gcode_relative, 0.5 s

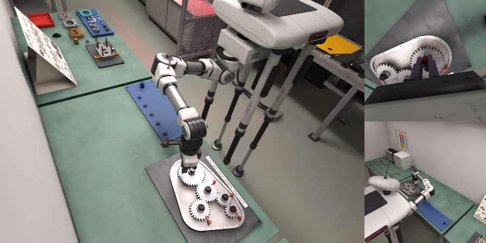R 675 330 76, 1 0 -100, -40 -92 0, 15. Base. Camera 1021 680 832, -45 -53 -72, -84 53 13

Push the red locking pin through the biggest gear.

G91 G1 X0.1 Y0.0 Z-11.6 A0.0 B0.0 C0.0 S0.3
